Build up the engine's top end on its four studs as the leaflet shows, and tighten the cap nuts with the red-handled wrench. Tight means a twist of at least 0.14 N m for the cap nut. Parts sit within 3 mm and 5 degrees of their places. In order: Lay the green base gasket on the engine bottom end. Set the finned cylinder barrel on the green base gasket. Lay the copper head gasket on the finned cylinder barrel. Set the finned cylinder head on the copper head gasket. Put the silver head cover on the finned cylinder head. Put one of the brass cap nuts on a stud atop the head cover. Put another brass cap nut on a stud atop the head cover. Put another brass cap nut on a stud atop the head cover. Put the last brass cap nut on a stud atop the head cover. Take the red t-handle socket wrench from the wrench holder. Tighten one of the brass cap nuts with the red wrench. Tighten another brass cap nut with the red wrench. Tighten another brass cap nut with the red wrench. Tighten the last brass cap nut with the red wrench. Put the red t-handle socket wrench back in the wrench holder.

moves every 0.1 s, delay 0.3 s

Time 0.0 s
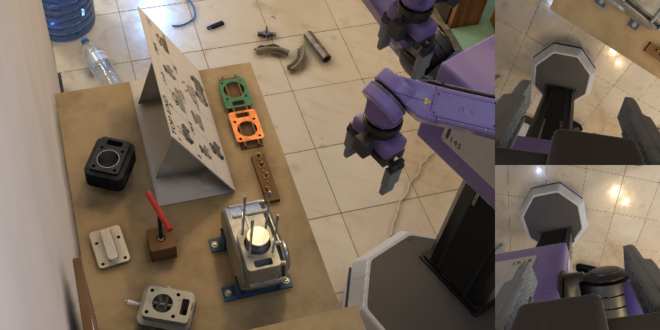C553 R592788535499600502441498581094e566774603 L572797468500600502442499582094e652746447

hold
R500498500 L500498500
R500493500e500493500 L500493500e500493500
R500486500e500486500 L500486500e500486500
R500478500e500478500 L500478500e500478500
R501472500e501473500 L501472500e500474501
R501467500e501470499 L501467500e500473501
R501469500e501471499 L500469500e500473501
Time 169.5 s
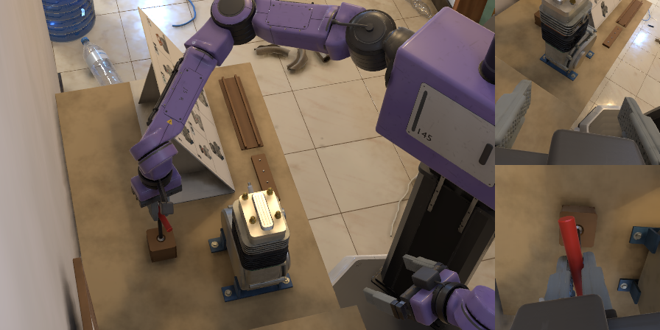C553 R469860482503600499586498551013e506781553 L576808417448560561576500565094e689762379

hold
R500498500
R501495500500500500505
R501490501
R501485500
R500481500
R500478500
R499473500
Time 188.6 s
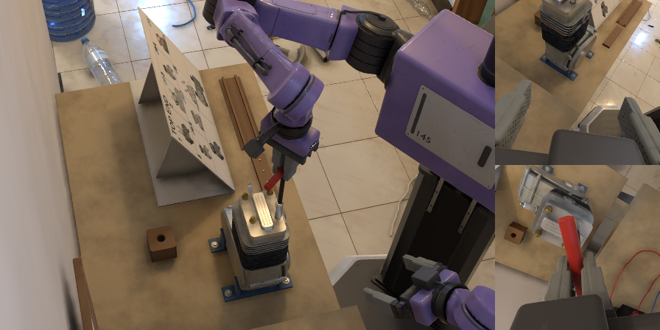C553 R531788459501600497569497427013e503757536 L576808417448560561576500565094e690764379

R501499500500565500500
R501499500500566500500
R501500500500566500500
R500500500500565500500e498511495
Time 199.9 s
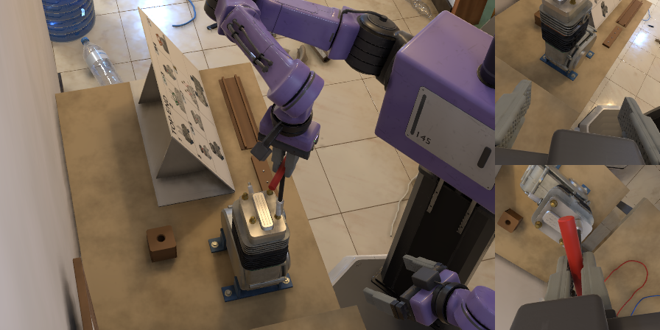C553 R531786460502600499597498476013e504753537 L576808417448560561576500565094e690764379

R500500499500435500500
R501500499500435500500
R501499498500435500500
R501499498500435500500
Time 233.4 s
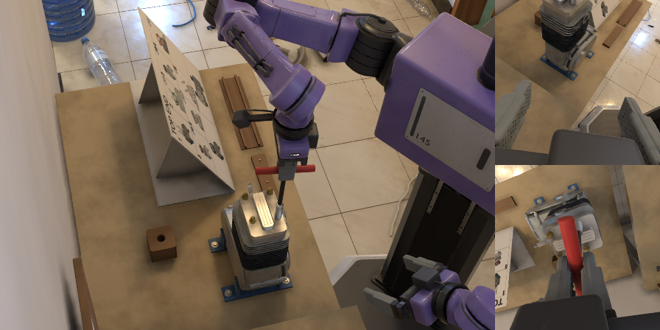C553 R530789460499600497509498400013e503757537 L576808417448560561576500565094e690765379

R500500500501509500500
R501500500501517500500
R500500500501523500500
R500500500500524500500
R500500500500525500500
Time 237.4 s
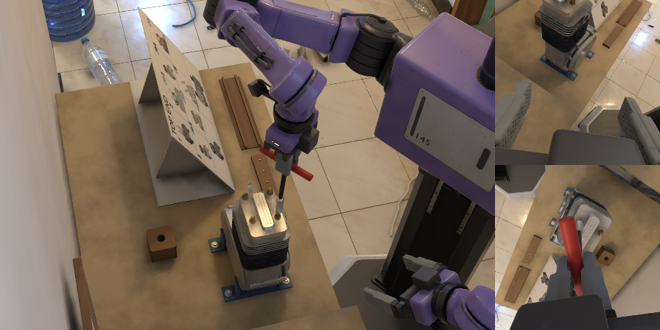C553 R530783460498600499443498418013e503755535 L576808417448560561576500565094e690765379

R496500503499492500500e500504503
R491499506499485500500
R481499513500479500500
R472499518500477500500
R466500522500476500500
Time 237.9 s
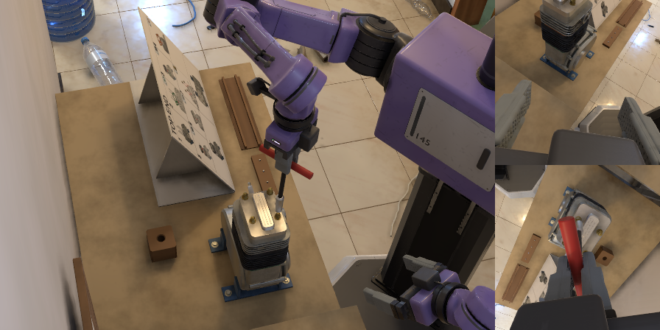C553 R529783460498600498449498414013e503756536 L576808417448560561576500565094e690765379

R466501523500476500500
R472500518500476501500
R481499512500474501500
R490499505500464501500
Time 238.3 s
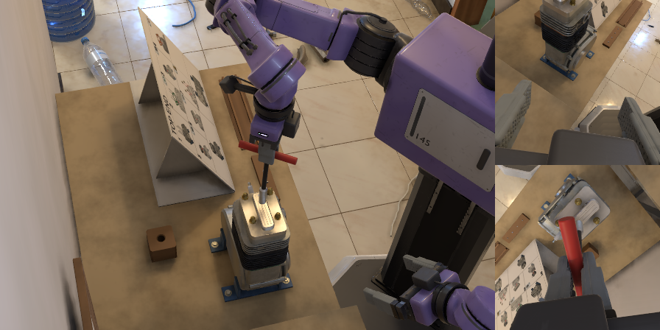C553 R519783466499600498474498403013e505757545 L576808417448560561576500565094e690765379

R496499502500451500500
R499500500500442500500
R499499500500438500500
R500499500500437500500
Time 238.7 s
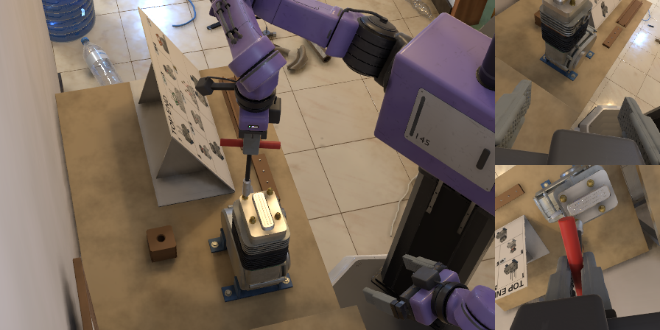C553 R514783469500600498514498401013e506756549 L576808417448560561576500565094e690765379

R500498500500437500500
R500498500500437500500
R500499500500437500500e501498501
R500499500500437500500
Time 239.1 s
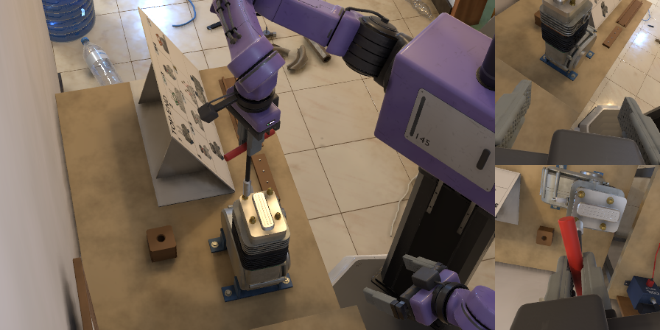C553 R515783469501600498570498428013e506755549 L576808417448560561576500565094e690765379

R500500500500437500500
R500500500500436500500
R500500501500436500500
R501499501500436500500
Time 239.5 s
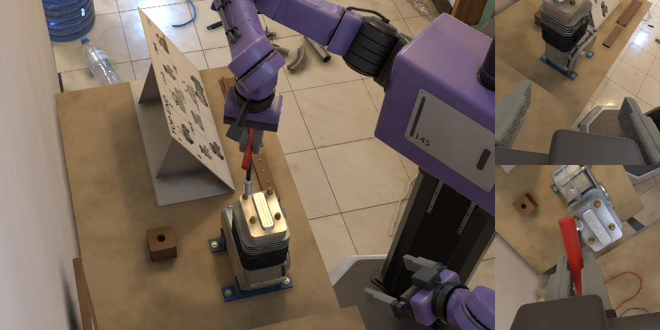C553 R515783470502600500600498503013e507753550 L576808417448560561576500565094e690765379

R501499500500437499500
R500499500500437499500
R500499500500437500500
R499499500500437500500e500498500
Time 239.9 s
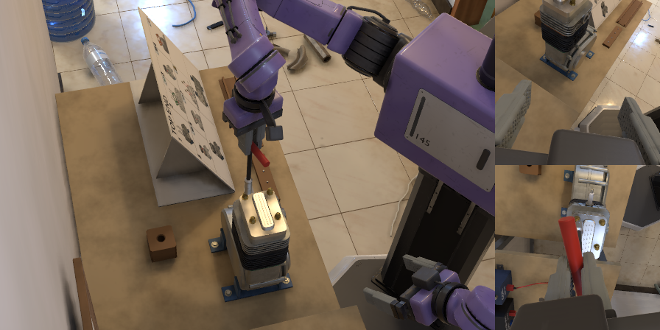C553 R515783470502600501571498570013e508752550 L576808417448560561576500565094e690765379

R500499500500437500500
R500499499500437500500
R500500499500438500500
R501501500500449500500
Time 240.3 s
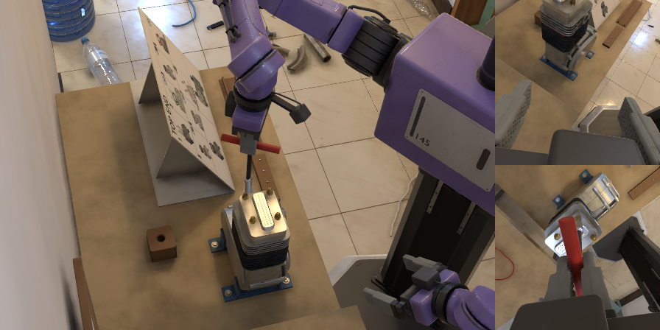C553 R515783471501600502506498600013e508751551 L576808417448560561576500565094e690765379

R501503501500462500500
R501504501500471500500
R500504500500476500500
R499503500500484500500
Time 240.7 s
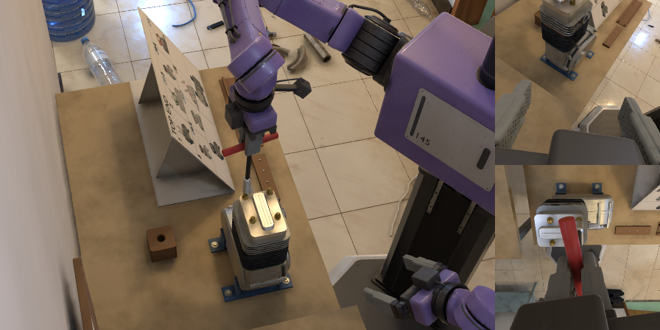C553 R514783471500600502450498587013e508750551 L576808417448560561576500565094e690765379

hold
R500500500500497500500
hold
hold
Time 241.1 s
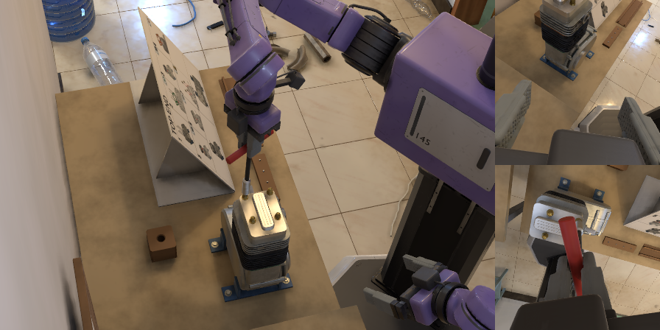C553 R514785471499600502429498571013e508750551 L576808417448560561576500565094e690765379

hold
R500500499
R500501499
R501503499
R501504499
R500504500
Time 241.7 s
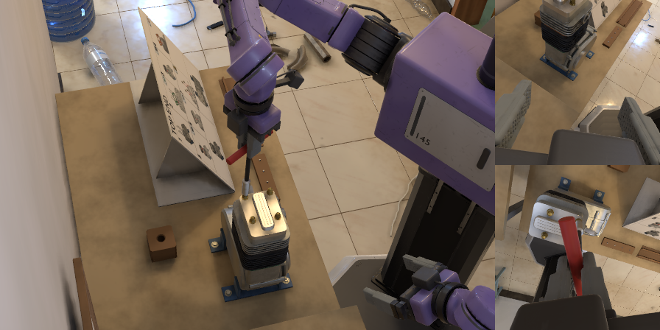C553 R514785471499600502429498570013e508750551 L576808417448560561576500565094e690765379

R499504500
R500505501
R500505501
hold
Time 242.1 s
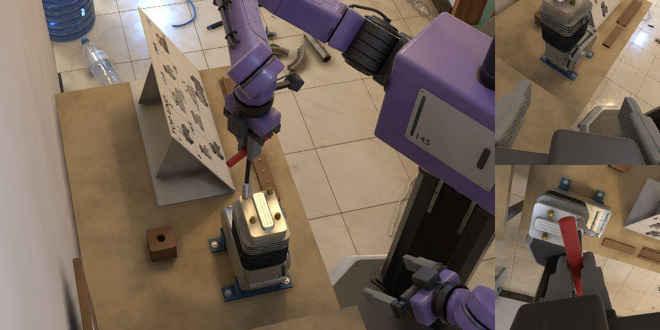C553 R514786471499600502429498570013e508750551 L576808417448560561576500565094e690765379

hold
R501500500
hold
hold
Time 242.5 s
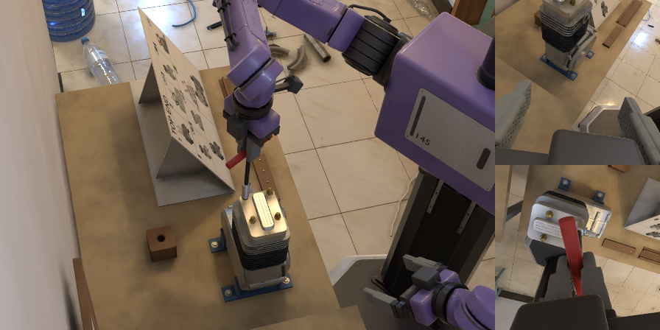C553 R513788471499600502429498570013e508751552 L576808417448560561576500565094e690765379

hold
R500499500500511500500
R500499501500524500500
R500499502500541500500
R501500502500552500500e498506500
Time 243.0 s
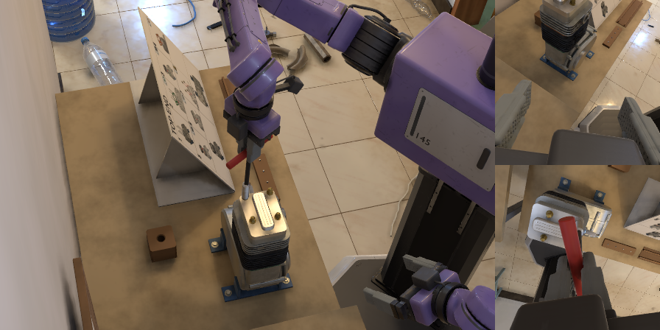C553 R514788471499600502429498570013e508751552 L576808417448560561576500565094e690765379

R501500503501560500500
R501500503501563499500
R501500502500564499500
R500500501500564499500
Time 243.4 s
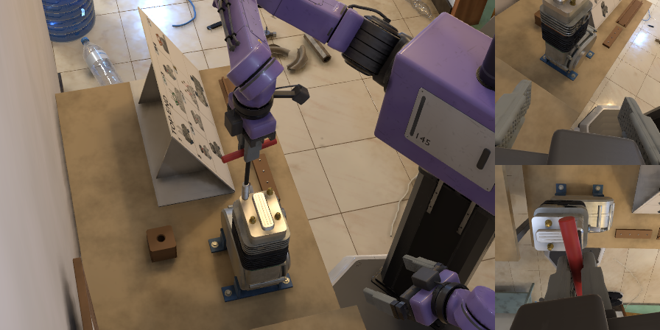C553 R514788471499600502469498595013e508752552 L576808417448560561576500565094e690765379

R500500500500564500500
R500500500500564500500
R501500500500564500500
R501500501500565500500
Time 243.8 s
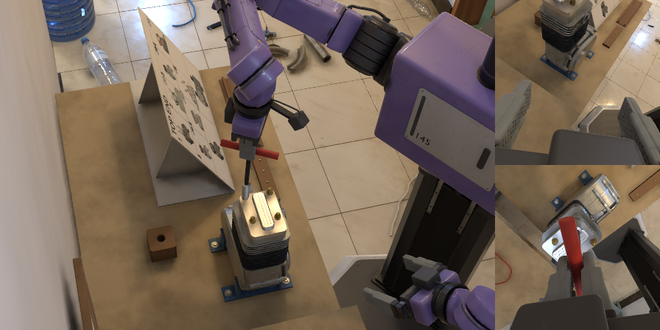C553 R515788471502600502541497591013e507754552 L576808417448560561576500565094e690765379

R500500501500565500500e498507499
R500500501500565500500
R500500500500564500500
R501500500500564500500
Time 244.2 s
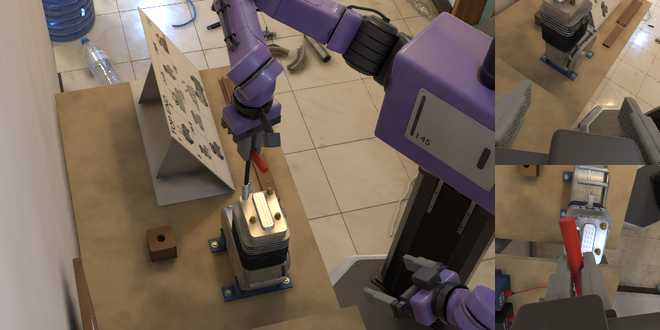C553 R515788471503600500592497538013e507755552 L576808417448560561576500565094e690765379

R501500500501564500500
R501500501501564500500
R501501501501564500500
R502501501501564500500
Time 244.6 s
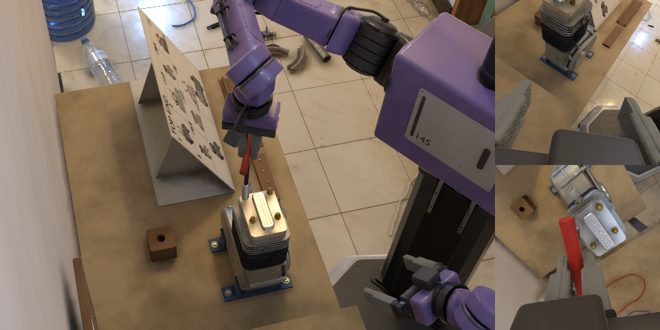C553 R515788470502600498594497465013e507756551 L576808417448560561576500565094e690765379

R502501500501564500500
R501500500500564500500
R501499500500565500500e498506497
R500499500500565500500
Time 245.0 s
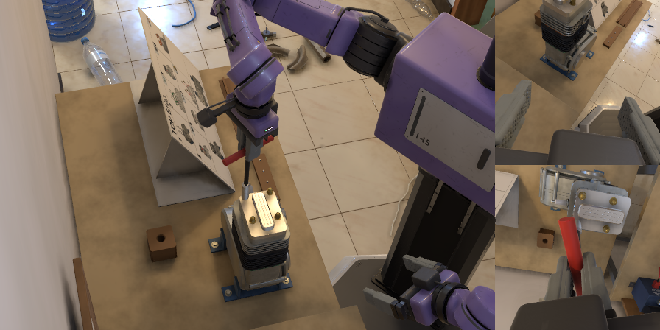C553 R514788470500600498544498410013e506757551 L576808417448560561576500565094e690765379

R500499500500565500500
R500499500500564500500
R500499500500564500500
R500499500500564500500
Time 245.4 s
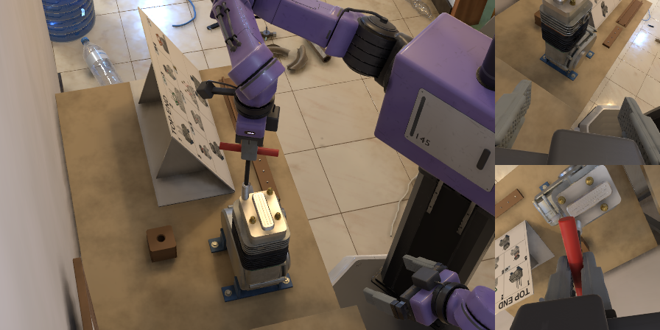C553 R513788470498600498471498404013e506759550 L576808417448560561576500565094e690765379

R500499500501564500500
R500499500501563500500
R500499500501555500500
R500499501500543500500
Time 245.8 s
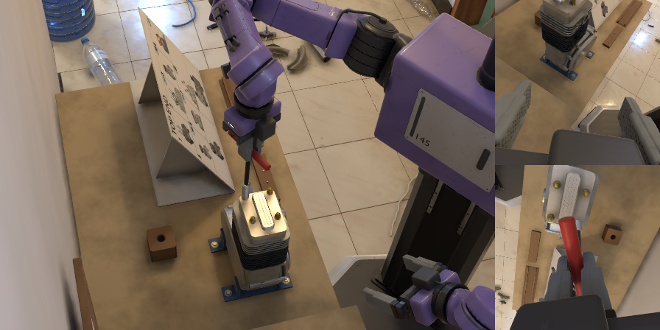C553 R513788471498600499414498450013e505760550 L576808417448560561576500565094e690765379

R501498501
R501496501500508500500
R501493501501499500500
R500492501
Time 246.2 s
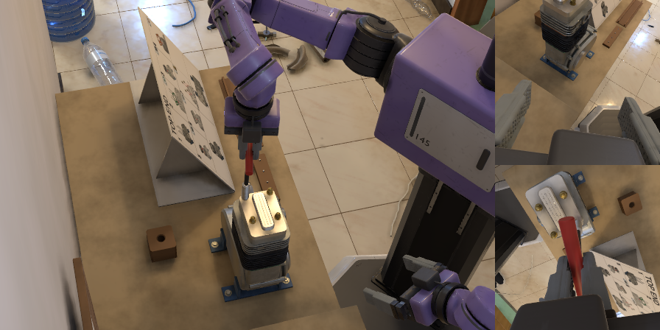C553 R513788471498600501400498508013e505761550 L576808417448560561576500565094e690765379

hold
hold
hold
R500499500
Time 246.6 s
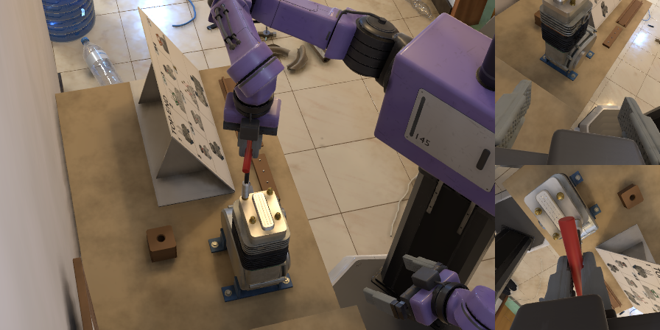C553 R513786471498600501401498510013e505760549 L576808417448560561576500565094e690765379

hold
hold
hold
R501499500500489500500
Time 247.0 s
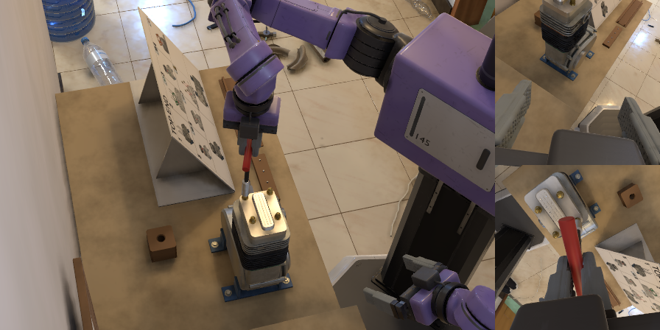C553 R513786471498600502401498510013e505760549 L576808417448560561576500565094e690765379

R501499500500476500500
R501499500500460500500
R501500501500448500500e500500501
R501499501499440500500
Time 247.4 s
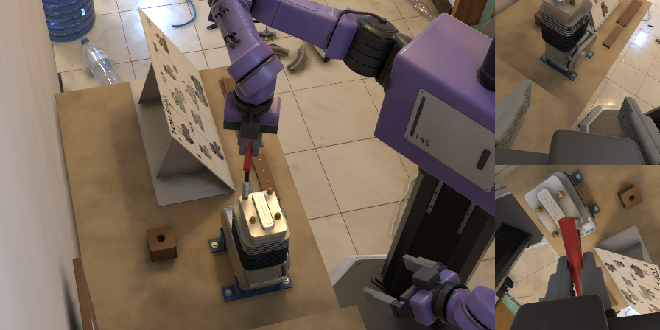C553 R513786471498600501400498499013e505760549 L576808417448560561576500565094e690765379

R500500501500436500500
R500500501500435500500
R500500500500435500500
R500499500500436500500
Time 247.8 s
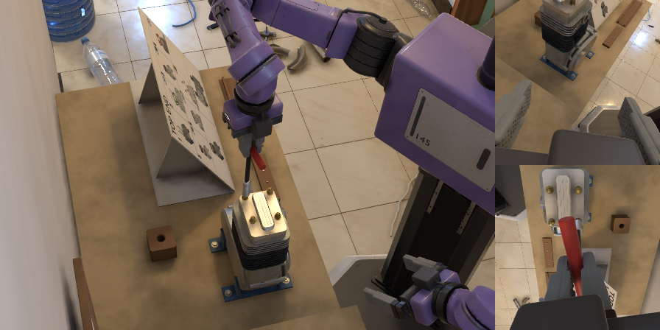C553 R513786471498600499421498439013e505759550 L576808417448560561576500565094e690765379

R500499500500436500500
R500499500500436500500
R500500501500435500500
R500499501500435500500
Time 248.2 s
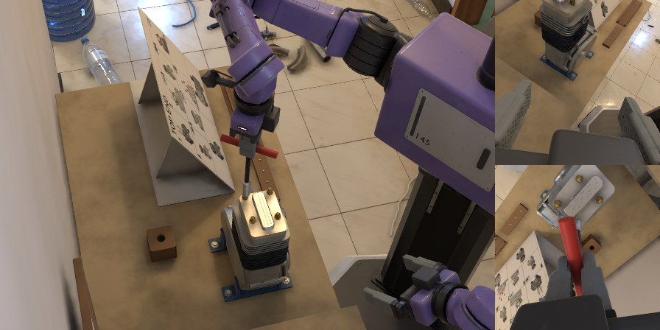C553 R513786470499600498484498401013e506757550 L576808417448560561576500565094e690765379

R500499501500435500500
R500498500500435500500
R500498500500435500500
R500499499500435500500e501499500
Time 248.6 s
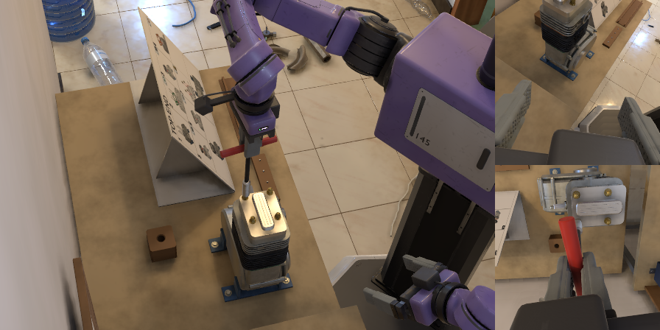C553 R514786470500600498556498417013e507756551 L576808417448560561576500565094e690765379

R500499499500436499500
R500500499500436499500
R500499499500435500500
R500500499500435500500
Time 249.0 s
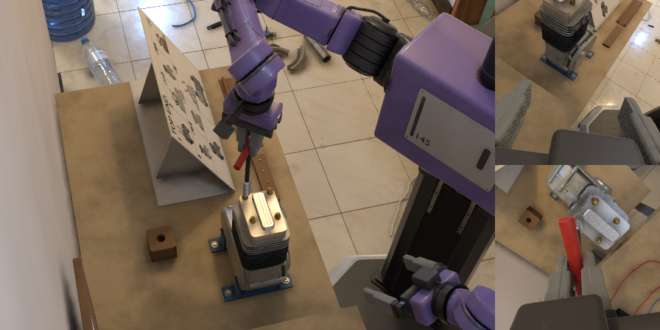C553 R515786470502600499598498478013e507755551 L576808417448560561576500565094e690765379

R500500499500435500500
R500500500500435500500
R500499500500435500500
R500499500500435500500
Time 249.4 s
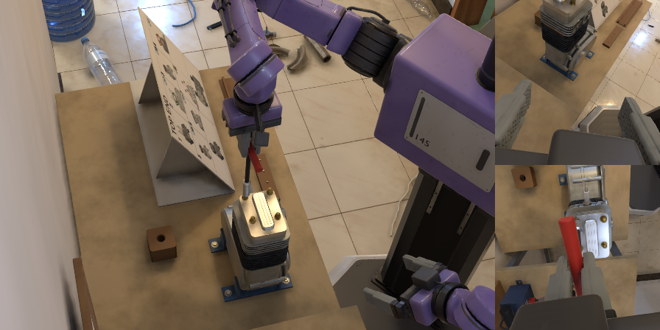C553 R515786471502600501586498551013e508753551 L576808417448560561576500565094e690765379

R501499499500436500500e500498499
R501499499500436499500
R501500499500437500500
R501500500500445500500
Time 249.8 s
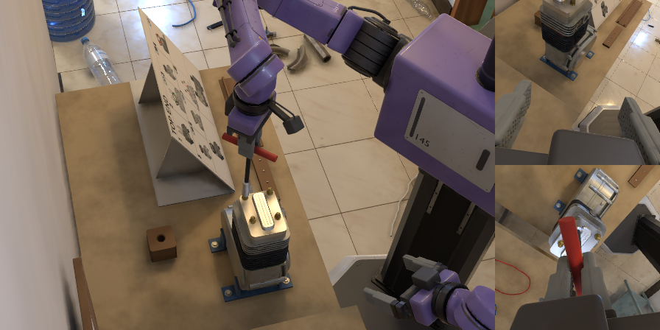C553 R515786471501600502527498596013e508752552 L576808417448560561576500565094e690765379

R501499500500456500500
R501500500501473500500
R500501500
R500502500500496500500
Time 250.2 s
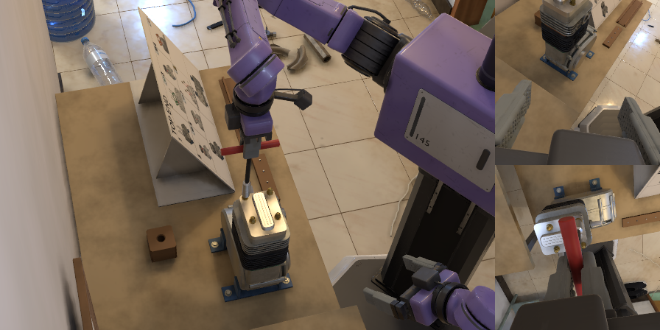C553 R514786471500600502462498593013e508751552 L576808417448560561576500565094e690765379

R500502500
R500503500
R500504500
hold
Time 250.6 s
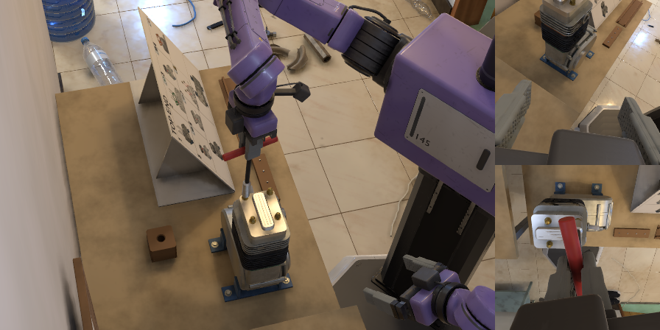C553 R514787471499600503452497588013e508751552 L576808417448560561576500565094e690765379

hold
hold
R500500500500499500500
hold
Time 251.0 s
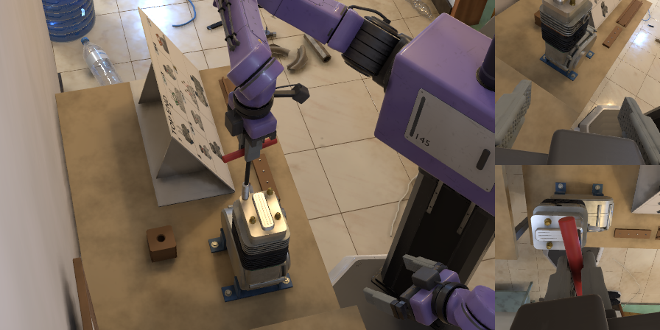C553 R514788471500600503452498588013e508752552 L576808417448560561576500565094e690765379

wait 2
R500499501500511500500
R501500501500524500500
R501500501500541500500
R501500501500553500500
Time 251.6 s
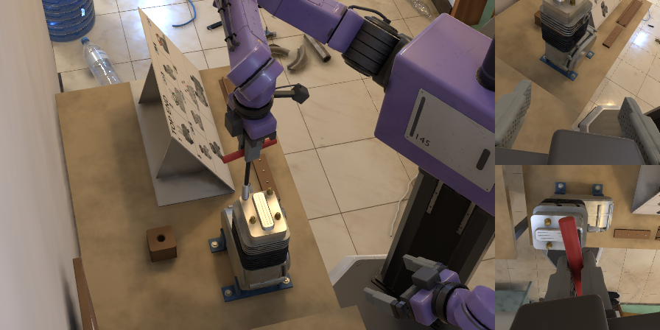C553 R514788471500600503451498587013e508752552 L576808417448560561576500565094e690765379

R500500501500561500500
R500500501500565500500
R500500501500566500500e497507499
R501500501500566500500
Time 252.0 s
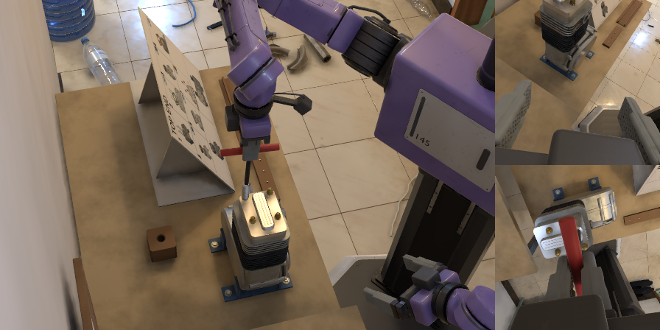C553 R515788471500600502497498600013e508752552 L576808417448560561576500565094e690765379

R501501501500565500500
R500501501500565500500
R500501501500565499500
R500500501500566500500
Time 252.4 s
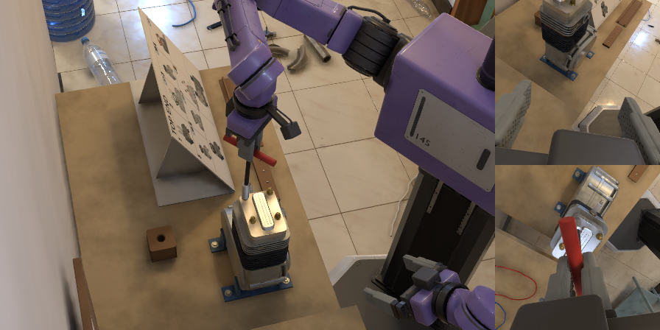C553 R515788471502600501567498574013e507754552 L576808417448560561576500565094e690765379

R500500501500566500500
R500500501500566500500
R501499500501565500500
R501499500501565500500
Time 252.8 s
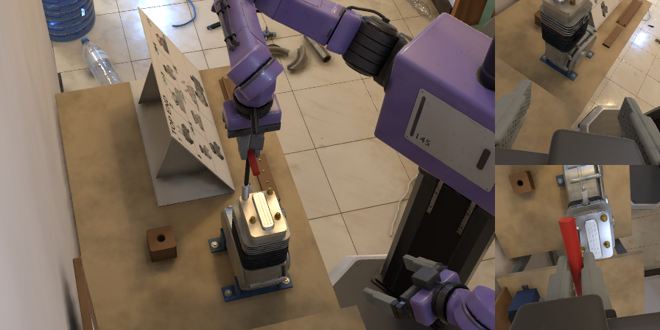C553 R515788470502600499600498507013e507755552 L576808417448560561576500565094e690765379

R501499500501565500500
R501499500501565500500e498506497
R501499500501565500500
R501499501500566500500
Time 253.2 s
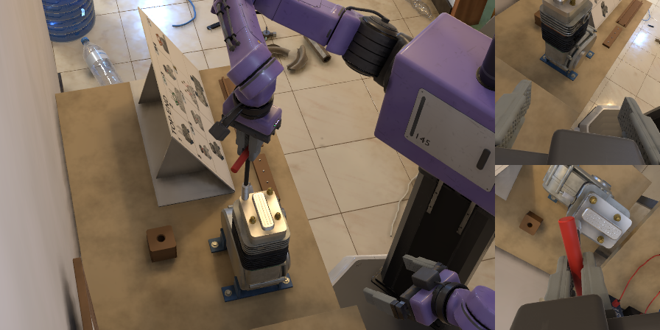C553 R514788470501600498577498436013e507756551 L576808417448560561576500565094e690765379

R501499501500566500500
R501499501500566500500
R501499501500565500500
R501499500500565500500
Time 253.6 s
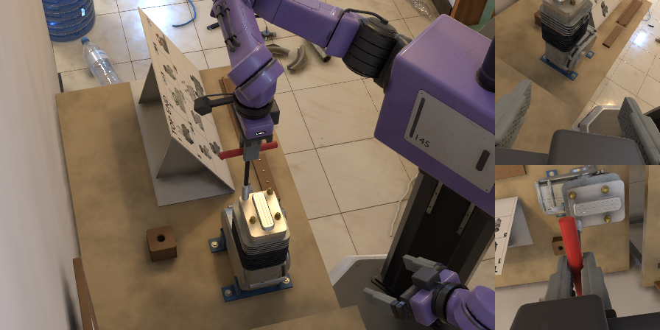C553 R514788470499600498511498401013e506758551 L576808417448560561576500565094e690766379

R501499500500565500500
R501500500500566500500
R500500500501566500500
R500500500501564500500
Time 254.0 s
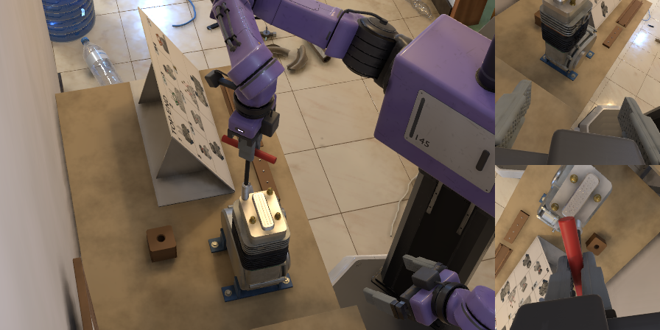C553 R513788470498600499439498420013e506759550 L576808417448560561576500565094e690766379

R500500500500555500500
R500500500500543500500
R500498501
R500496501500508500500
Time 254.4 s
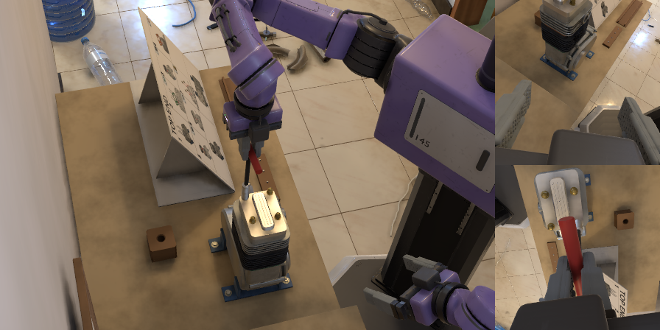C553 R513788471498600501401498484013e505760550 L576808417448560561576500565094e690766379

R500493501
R501492500501498500500
R501494500
hold
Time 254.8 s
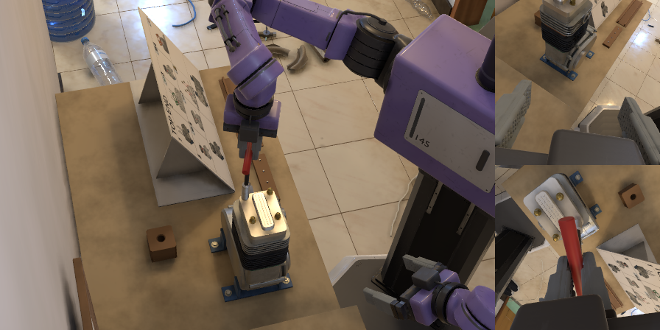C553 R513788471498600501401498511013e505760550 L576808417448560561576500565094e690766379

hold
R500499500
hold
hold
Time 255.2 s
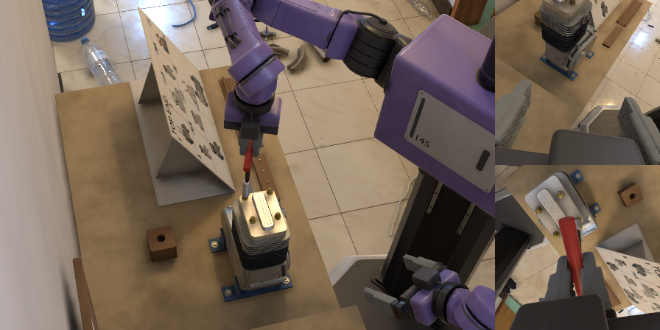C553 R513786471498600502401498510013e505759549 L576808417448560561576500565094e690766379

R501499500499489500500
R501500500499476500500
R501500501500459500500e500500501
R500499501500447500500
R500499501500440500500
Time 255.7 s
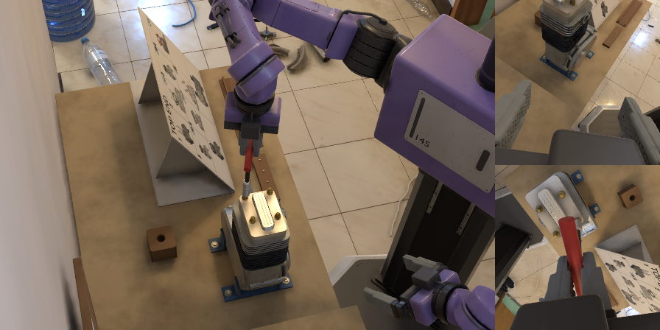C553 R513786471498600501400498500013e506759549 L576808417448560561576500565094e690766379

R500499500500437500500
R500500500500436500500
R500499500500435500500
R499500501500436500500
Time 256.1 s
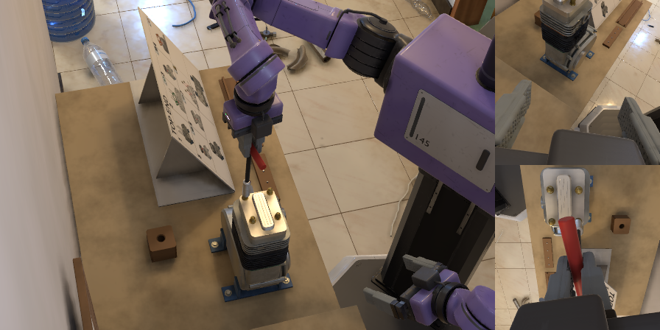C553 R513786471498600499421498439013e506759550 L576808417448560561576500565094e690766379

R499499501500435500500
R499499501500436500500
R500499500500435500500
R500499500500435500500
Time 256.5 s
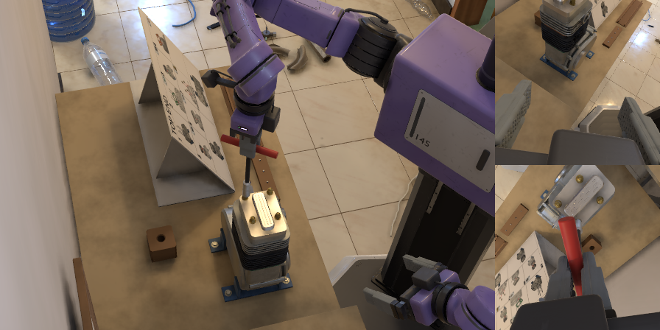C553 R513786470499600498484498401013e506757550 L576808417448560561576500565094e690766379

R500499500499435500500e500499501
R500500500500435500500
R500500500500436500500
R499500500500435500500
